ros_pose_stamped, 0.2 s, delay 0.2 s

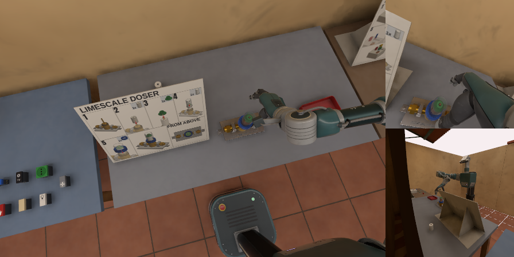R 514 -19 170, 9 17 -98, 97 -22 5, 95, tips 15 -8 124, 23 102 125, 6 102 125, -10 40 66, -21 39 59. Base. Camera 324 248 832, 27 -5 -96, -24 -97 -1
pose: {position: {x: 0.5139, y: -0.0192, z: 0.1699}, orientation: {x: -0.777, y: -0.622, z: -0.088, w: 0.041}}
gripper: {position: 0.0949}
thumb: {thumb_x: 0.0151, thumb_y: -0.0080, thumb_z: 0.1241}
index: {index_x: 0.0232, index_y: 0.1016, index_z: 0.1254}
middle: {middle_x: 0.0058, middle_y: 0.1023, middle_z: 0.1253}
ring: {ring_x: -0.0098, ring_y: 0.0399, ring_z: 0.0659}
little: {little_x: -0.0207, little_y: 0.0389, little_z: 0.0595}
base: {forward: 0.0000, left: 0.0000, turn_left: 0.000}

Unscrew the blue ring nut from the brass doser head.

pose: {position: {x: 0.5100, y: -0.0163, z: 0.1641}, orientation: {x: -0.824, y: -0.536, z: -0.164, w: 0.079}}
gripper: {position: 0.0883}
thumb: {thumb_x: 0.0152, thumb_y: -0.0036, thumb_z: 0.1246}
index: {index_x: 0.0236, index_y: 0.0986, index_z: 0.1254}
middle: {middle_x: 0.0058, middle_y: 0.0991, middle_z: 0.1252}
ring: {ring_x: -0.0099, ring_y: 0.0400, ring_z: 0.0663}
little: {little_x: -0.0210, little_y: 0.0387, little_z: 0.0597}
base: {forward: 0.0001, left: -0.0001, turn_left: 0.000}
